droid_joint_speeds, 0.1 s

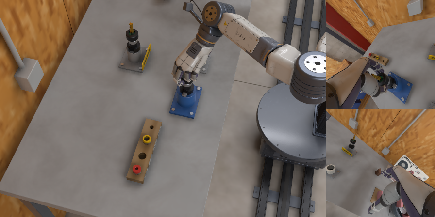R joints 116 16 -89 113 -101 93 -83, 451 36 297, 0 0 -100, 100 0 0, 96, tips 15 -12 123, 21 106 124, 4 106 125, -13 107 122, -28 104 102. L joints 110 72 -115 113 57 -88 102, 516 433 145, 0 -1 -100, -53 -85 0, 36, tips 15 -21 125, 24 -71 126, 6 -73 126, -10 -40 66, -21 -39 59. Torso joints 731. Camera 367 1176 1184, 15 -50 -85, -97 -26 -2

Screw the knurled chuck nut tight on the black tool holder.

[-0.01, 0.01, -0.01, -0.01, -0.01, -0.01, -0.02, 0.00, 0.000, 0.000, 0.000, 0.000, 0.000, 0.000, 0.000, 0.000, 0.000, 0.000, 0.000, 0.000, 0.000, 0.000, 0.000, 0.00, 0.54, 0.11, 0.08, 0.10, 1.13, -1.94, 0.79, 0.009, -0.009, -0.016, 0.002, -0.043, -0.007, 0.000, -0.039, -0.013, 0.000, 0.000, 0.000, 0.000, 0.000, 0.000, 0.001]
